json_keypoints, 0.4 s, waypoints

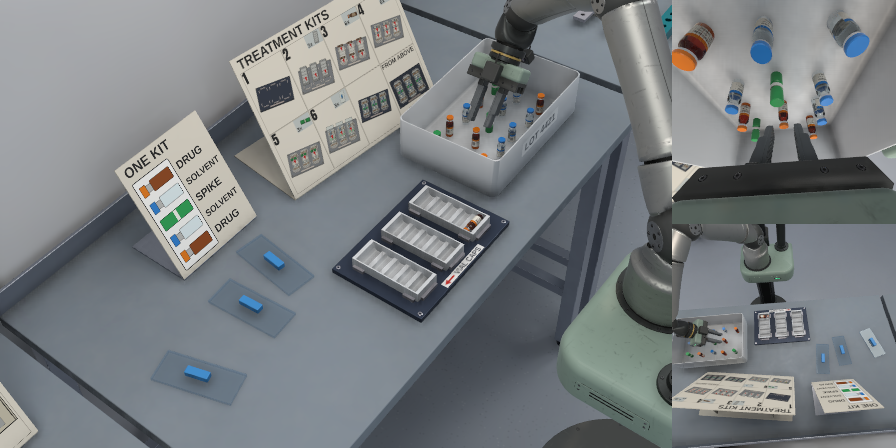R 535 -183 71, -2 61 -79, -100 -2 0, 28. Camera -238 1083 1312, 48 -50 -72, -77 -64 -6
{"arm": {"points": [537.2, -256.7, 165.4, 559.3, -182.4, 70.7, 511.6, -183.6, 70.7]}}

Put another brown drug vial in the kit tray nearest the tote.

{"arm": {"points": [537.8, -255.9, 132.2, 559.6, -181.7, 37.4, 511.9, -182.8, 37.5]}}
